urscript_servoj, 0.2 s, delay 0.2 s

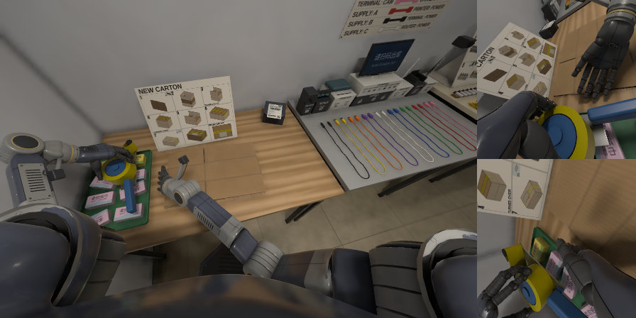R joints -77 32 26 60 12 -28 118, 366 389 891, 5 99 10, 51 6 -86, 28, tips 56 104 74, 27 141 100, 4 153 102, -17 144 97, -40 123 85. L joints 86 49 -50 75 74 -97 -71, 392 494 899, 0 0 -100, -72 69 0, 96, tips 15 18 121, 21 -99 126, 4 -98 126, -13 -95 122, -28 -97 106. Torso joints 586. Base. Head 3 56. Camera 103 8 1435, 56 3 -83, 6 -100 0
servoj([-1.3405, 0.5666, 0.4546, 1.0399, 0.2037, -0.4819, 2.0509]) # right
rq_move(180) # right
set_thumb([0.056, 0.104, 0.074]) # right
set_index([0.027, 0.141, 0.100]) # right
set_middle([0.004, 0.153, 0.102]) # right
set_ring([-0.017, 0.144, 0.097]) # right
set_little([-0.040, 0.123, 0.085]) # right
servoj([1.5011, 0.8621, -0.8743, 1.3088, 1.2966, -1.6954, -1.2319]) # left
rq_move(0) # left
set_thumb([0.015, 0.018, 0.121]) # left
set_index([0.021, -0.099, 0.126]) # left
set_middle([0.004, -0.098, 0.126]) # left
set_ring([-0.013, -0.095, 0.122]) # left
set_little([-0.028, -0.097, 0.106]) # left
set_torso([0.586])
set_base([0.000, 0.000, 0.0000])
set_head([0.0605, 0.9784])

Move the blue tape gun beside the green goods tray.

servoj([-1.3226, 0.5300, 0.4403, 1.0425, 0.2598, -0.4597, 2.0105]) # right
set_index([0.027, 0.144, 0.097]) # right
set_middle([0.004, 0.153, 0.103]) # right
servoj([1.5005, 0.8643, -0.8737, 1.3104, 1.2978, -1.6974, -1.2285]) # left
rq_move(24) # left
set_thumb([0.015, -0.023, 0.127]) # left
set_index([0.017, -0.077, 0.129]) # left
set_middle([0.005, -0.083, 0.126]) # left
set_ring([-0.011, -0.091, 0.122]) # left
set_base([0.000, 0.000, -0.0003])
